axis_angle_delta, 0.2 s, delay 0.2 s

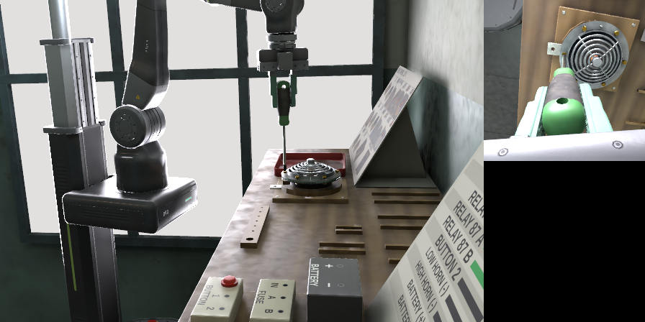R 506 -68 220, 1 0 -100, 89 46 1, 31. Base. Camera 893 -1253 378, -38 90 -23, 93 38 -4

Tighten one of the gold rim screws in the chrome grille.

position: -0.4 0.1 -0.4; rotation: 0.00 0.00 -1.00 51.1; gripper: 2.1
base: 0.0 0.0 0.0
